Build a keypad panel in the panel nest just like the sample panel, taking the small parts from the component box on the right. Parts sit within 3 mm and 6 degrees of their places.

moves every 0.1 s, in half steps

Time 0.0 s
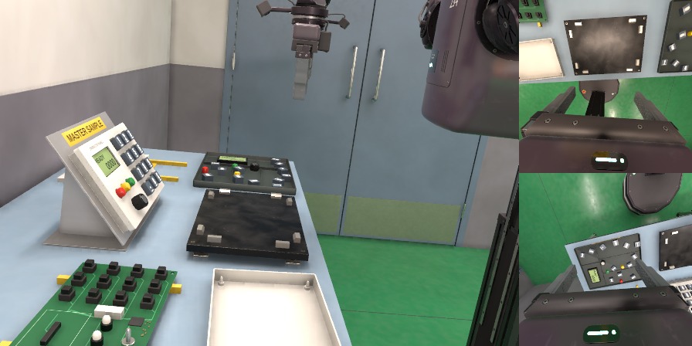C516 R532519574500600500486500401110e605433557 L518523467500600500514500599110e549417401

R502498498 L502498498
E490496
E467487
E442476
E429471
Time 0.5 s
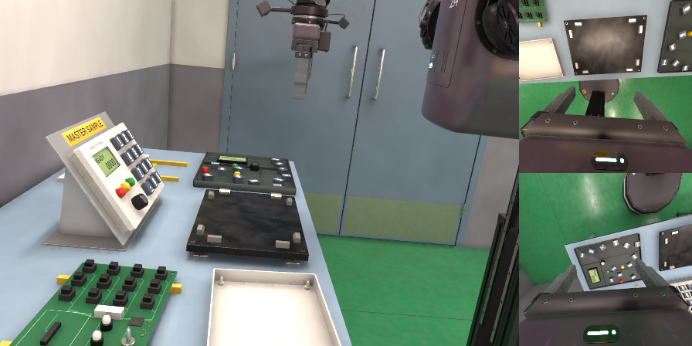C516 R532520574500600500486500401110e604433557 L518523467500600500514500599110e549417401

E439475
R503498497
hold
L503500497
hold
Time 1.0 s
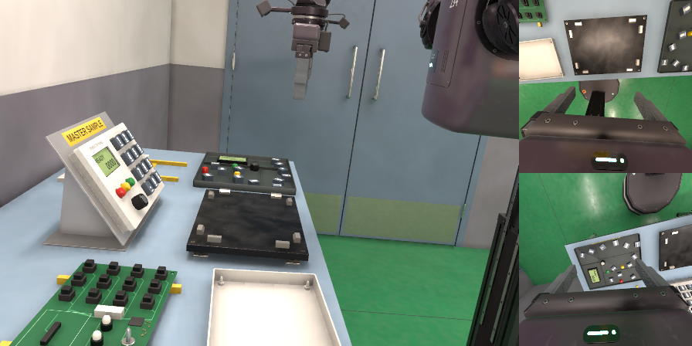C516 R532520574500600500486500401110e604433557 L518523467500600500514500599110e549417401

hold
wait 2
B502498504
B510492517
B520485534
B526481544
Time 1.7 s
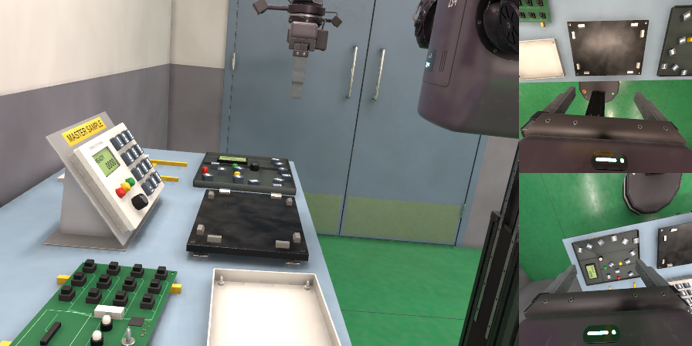C516 R523519573499600500492500400110e594433561 L515522466500600500508500600110e547417403

B524481542
B517486530
hold
hold
hold
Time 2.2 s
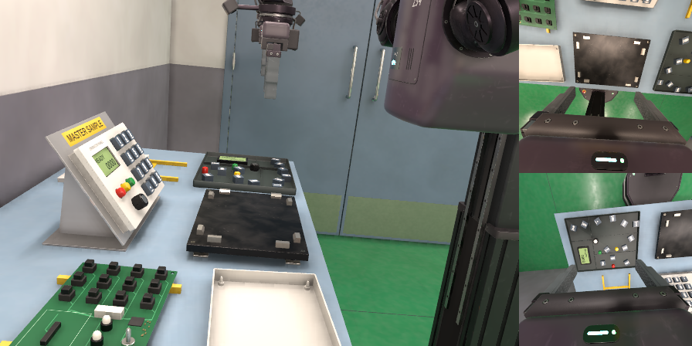C516 R503520573501600500500500400110e579433566 L504523465500600500499500600110e545416403

hold
hold
hold
hold
hold
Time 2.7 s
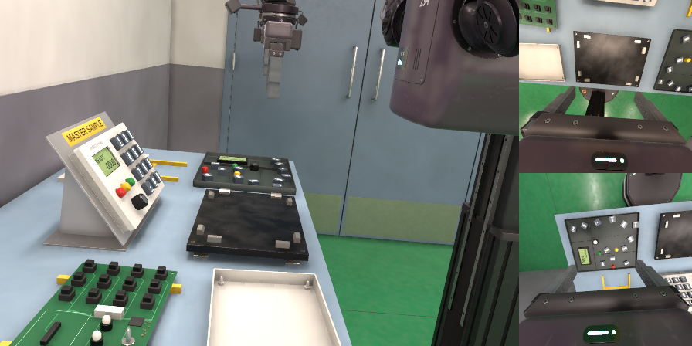C516 R503520573501600500500500400110e577433565 L504523465501600499499501600110e544417404

hold
hold
L501504489500496500460
L494514481500490500460
L492524463500480500460
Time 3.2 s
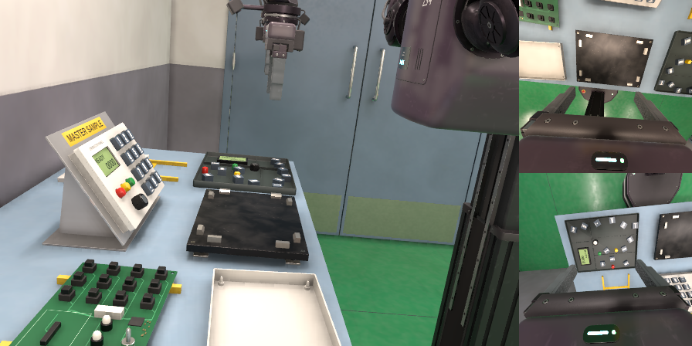C516 R504519572500600500500500400110e578433565 L505524463500600500496500600110e544417403

L491532444500470500500
L491542425500462500460
L488550411501454502460e460526441
R503498497 L485554406501450502460e450540423
L483556407500450500460e448554416
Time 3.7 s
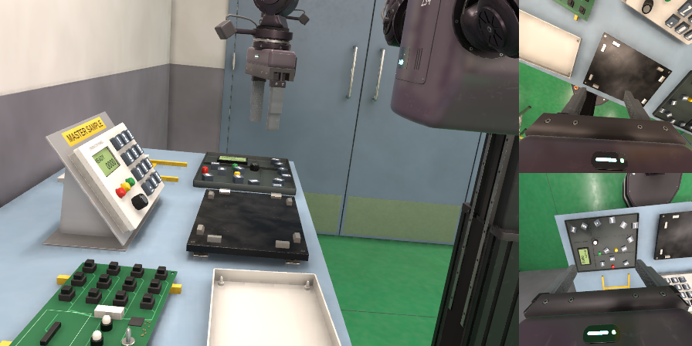C516 R504519572500600500500500400110e578433565 L501537442500600500459500591066e535423388

L483556407500450500460e452566408
L485556406500450500470e461576403
L487554406498450501500e472582404
L487554406498450501500e483586407
L485556406501450502500e497590411
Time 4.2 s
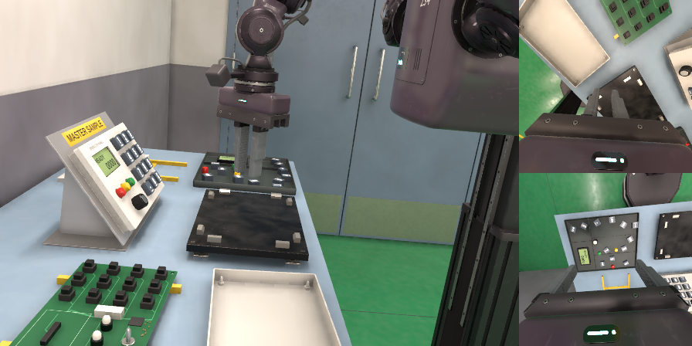C516 R504520572500600500500500400110e578433566 L496552417501600500421500562022e526443361

L483556407501450502500e509592415
L485556406498450501500e517592423
L485556406498450501500e524578438
L485556408498452501500e530566449
L485556414500456500500e530558457
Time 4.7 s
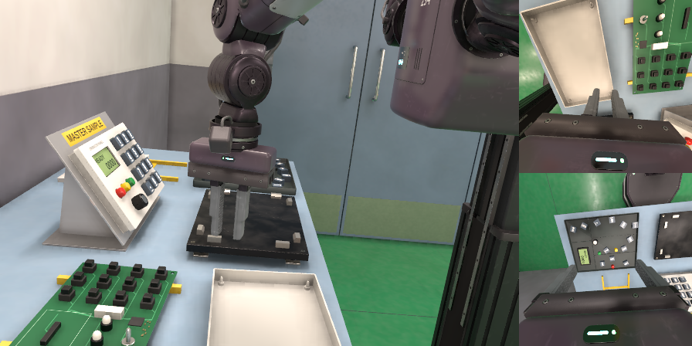C516 R504520572500600500500500400110e578434566 L490568392500600500402500519022e532466340

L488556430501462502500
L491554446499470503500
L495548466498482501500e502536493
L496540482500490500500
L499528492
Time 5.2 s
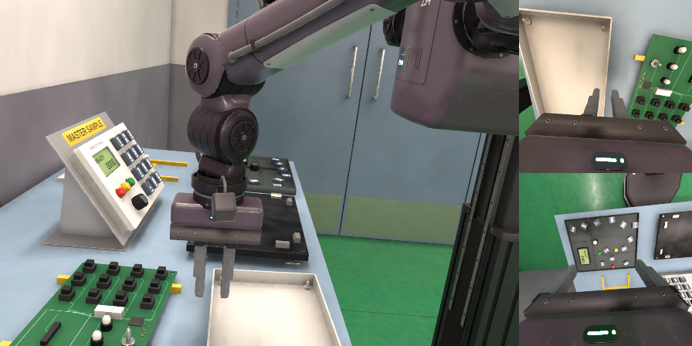C516 R504520572500600500500500400110e578434566 L488583379501600500400501494022e536477336

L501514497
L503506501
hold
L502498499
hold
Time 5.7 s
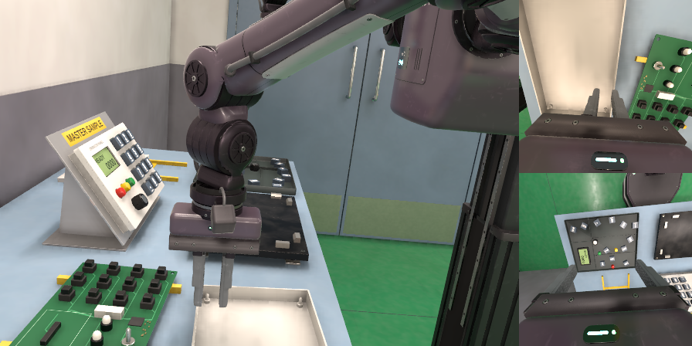C516 R504520572500600500500500400110e578434566 L488585379500600500400500494022e535477336

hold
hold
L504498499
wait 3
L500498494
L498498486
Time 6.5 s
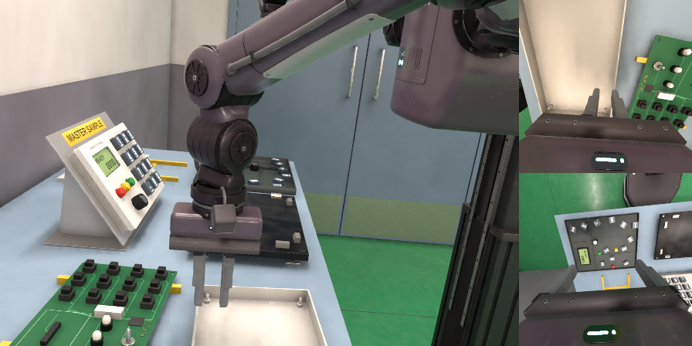C516 R504520572500600500500500400110e578434566 L488585378500600500400500494022e535477336

L493500473e508512493
L490500461501498502500e515518489
L489500457
L489500459
L492500469
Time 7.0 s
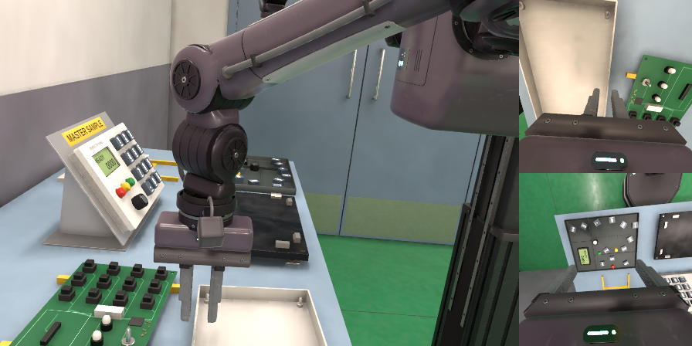C516 R504519572500600500500500400110e578434565 L485585369500600500400500493022e539480333

L496500482
L499498492
hold
hold
hold
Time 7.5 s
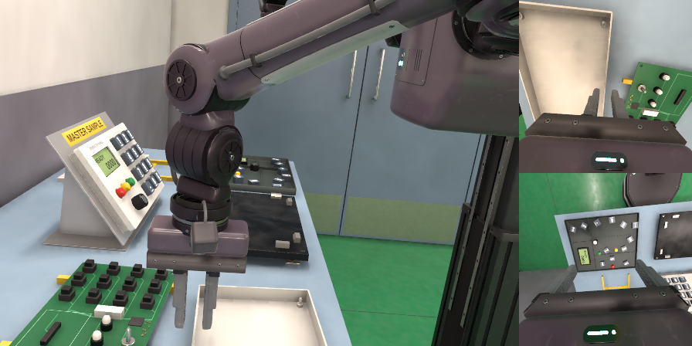C516 R504520572500600500500500400110e578434565 L484585366500600500400500493022e540480333

L504512499
L504524499
L504532499
L502534499
L502530499
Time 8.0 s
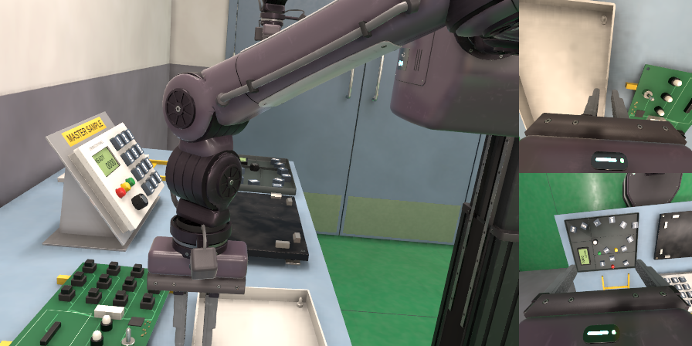C516 R504520572500600500500500400110e578434565 L484592366500600500400500493022e538482334

L502522499
L502512499500500500500
hold
hold
L502500499500498500478
hold
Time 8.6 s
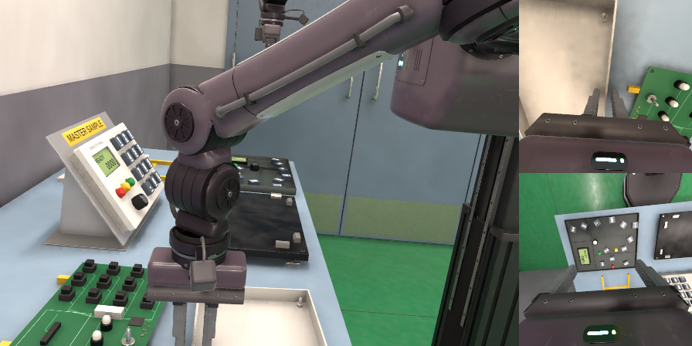C516 R504520572500600500500500400110e578434565 L484595366500600500400500493022e537483334

L502498499
hold
hold
hold
hold
hold
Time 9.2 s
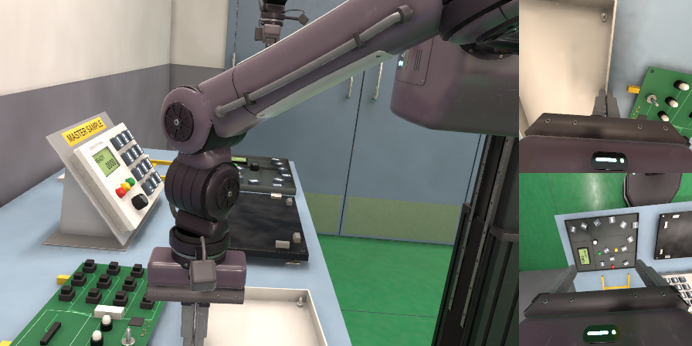C516 R504520572500600500500500400110e578434565 L484595366500600500400500493002e537483334

L502488499
L503476501
L501456504
L501438508
L502434525
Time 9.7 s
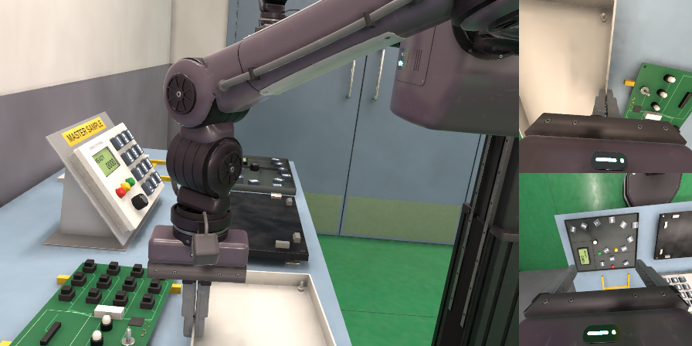C516 R504519572500600500500500400110e578434565 L484586367500600500400500493002e540480333

L499442549501502497500
L496462575
L494480594500502500500e448490540
L495492604500502500500e437492554
L495494609500504500500
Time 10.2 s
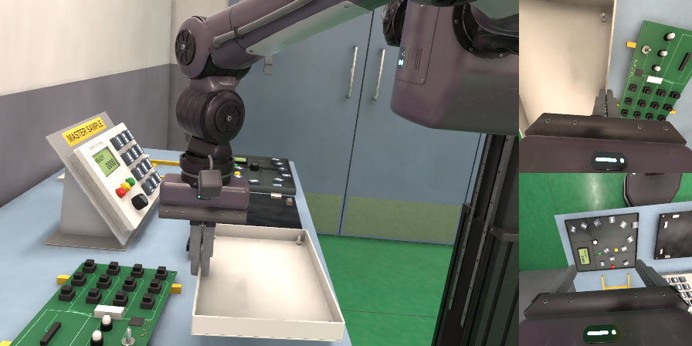C516 R504520572500600500500500400110e578433565 L483577388500600500400500494002e530477340

L495496611
L495496611
R504498499 L495496609502502499500
L495496609
L495496609500504500500
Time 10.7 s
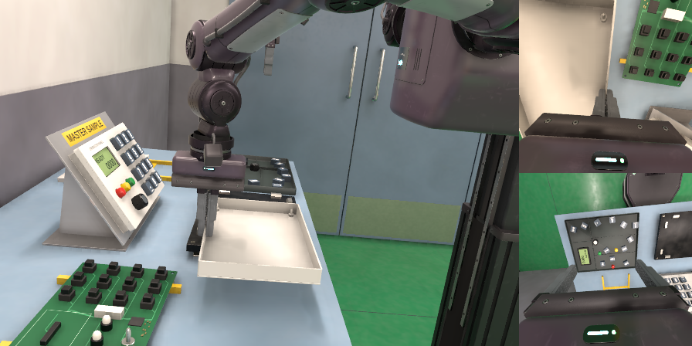C516 R504520572500600500500500400110e578434565 L481577419500600500400500496002e515479360

L495494609
L495496609502502499500
L494496607502502499500e473500599
Re491500499 L495496609e479486612
L494494605500502500500e487490609
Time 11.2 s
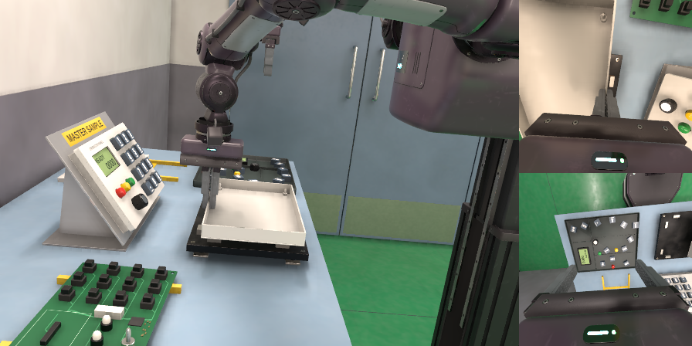C516 R504520572500600500500500400110e578434565 L479577449500600500400500498002e506479387

L495500596e494502599
L498512580500502500500
L499518557
L500522534502502499500
L500518513
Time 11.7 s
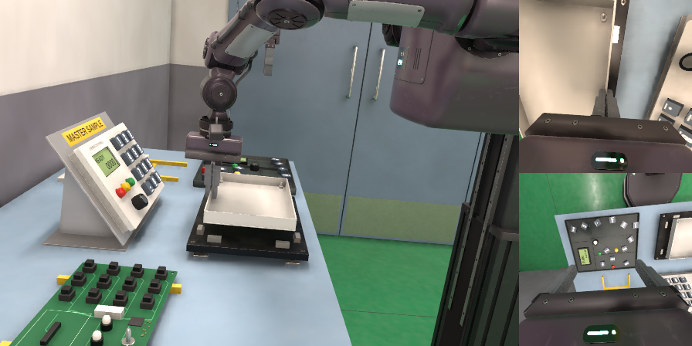C516 R504520573500600500500500400110e578433565 L478580469500600500400500500002e507482407

L503512501
L503506497
hold
hold
hold
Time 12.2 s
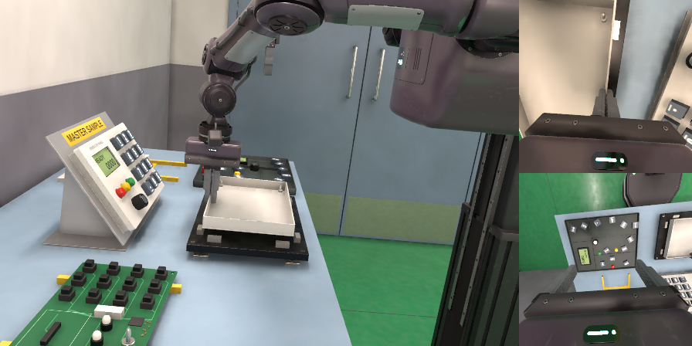C516 R504520572500600500500500400110e578433565 L478582470500600500400500500002e507483407

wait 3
L503496497
hold
hold
L503498497
hold
L505500496499500498500
L506502494
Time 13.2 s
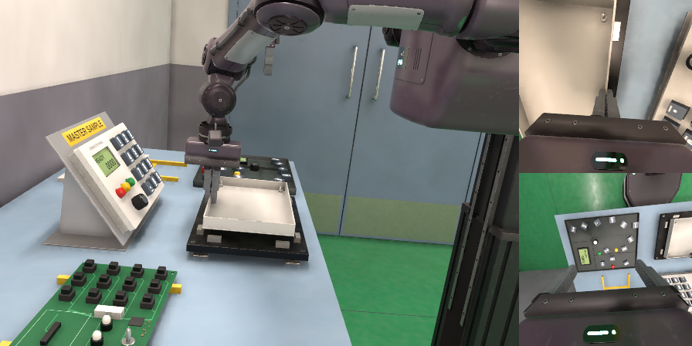C516 R504520572500600500500500400110e578433565 L478583469500600500400500500002e507483407

L506504494499498498500
L505506496
L503508497500500500500
L503508497
L503508497
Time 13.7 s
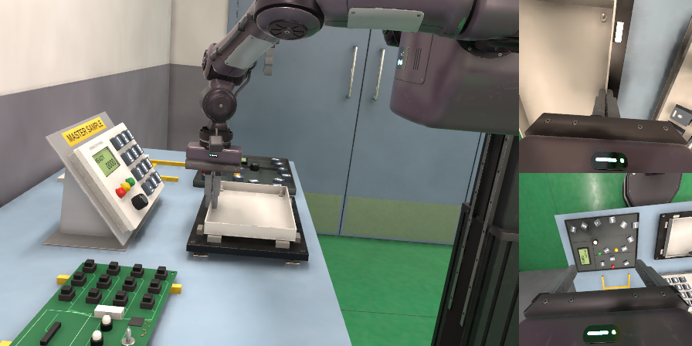C516 R504520572500600500500500400110e578433565 L478585469500600500400500499002e507484407

L501508497
L502508499
L504508499
L503508497
L503496497
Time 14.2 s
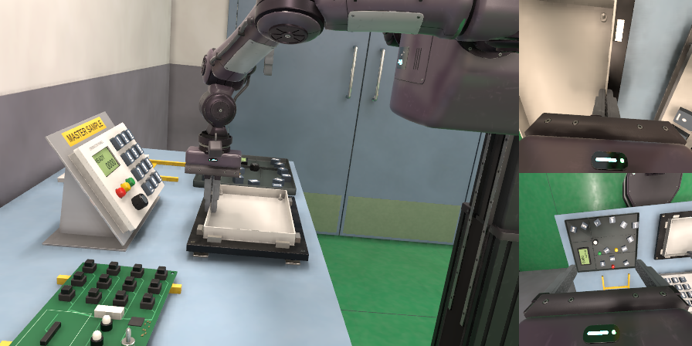C516 R504520572500600500500500400110e578433565 L478587469500600500400500499002e507486408

hold
hold
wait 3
L501498497500500500512
hold
hold
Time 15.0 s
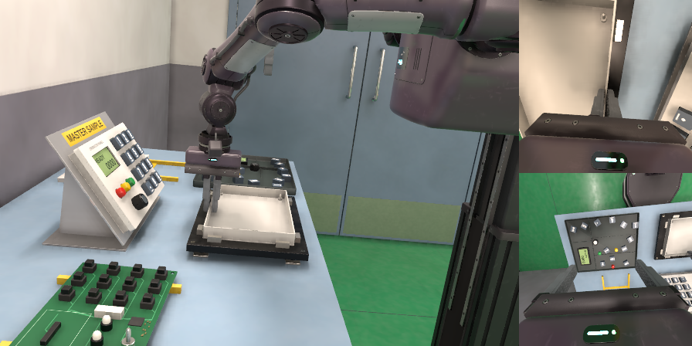C516 R504520572500600500500500400110e578433565 L478587469500600500400500499013e507486408

hold
hold
L504500499
hold
hold
L501488497
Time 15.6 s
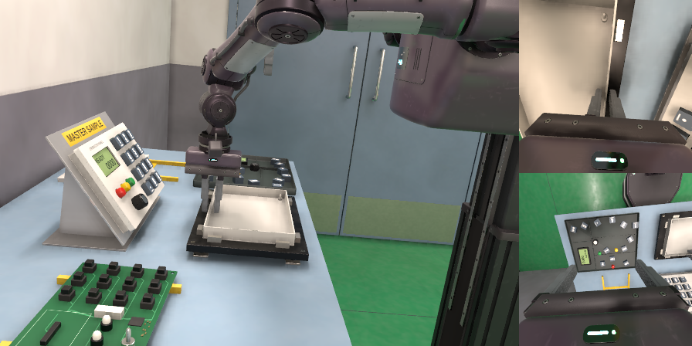C516 R504520572500600500500500400110e578433565 L478587469500600500400500499014e507486408

L501478497
L503462495
L501450489
L496446474
L492450456500500500538
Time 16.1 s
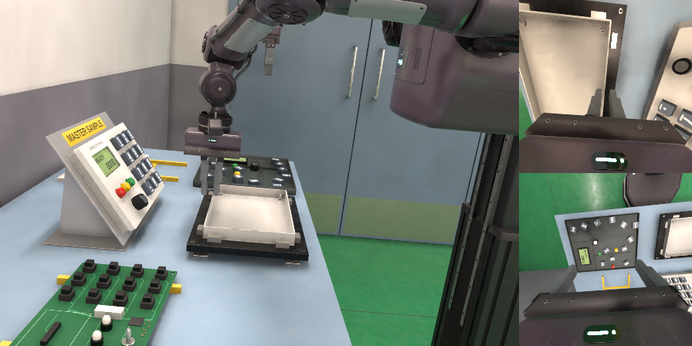C516 R504520573500600500500500400110e578433565 L477576465500600500400500499014e506480404

L485466433
L480484418
L478496406
L477502400500502500500
L475504397
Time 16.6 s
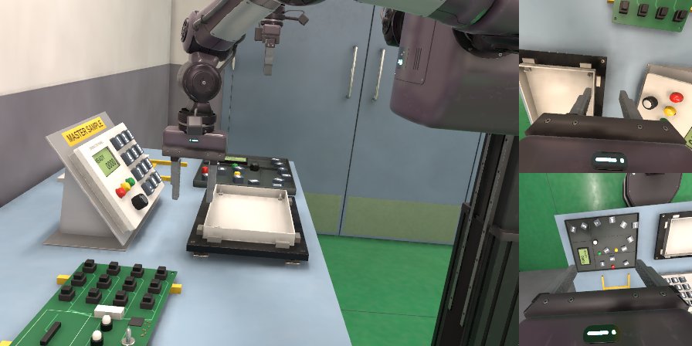C516 R504520572500600500500500400110e578433565 L471573441500600500400500500052e507475385

L476502398500502500500
L476502398
L476502398
L475504397
L475504397500502500500
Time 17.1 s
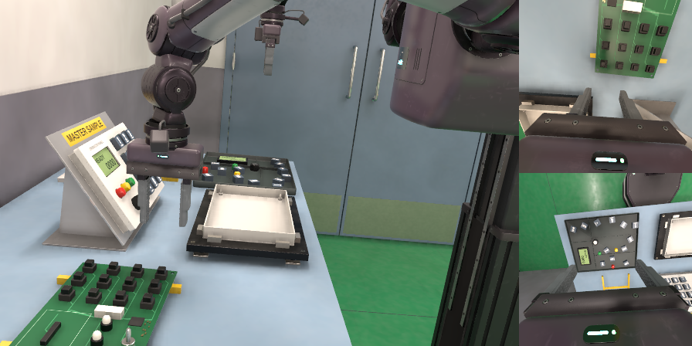C516 R504520572500600500500500400110e578433566 L463574414500600500400500501052e511474368

L476502398
L476502398
L476504398
L478506404
L481512414500502500500
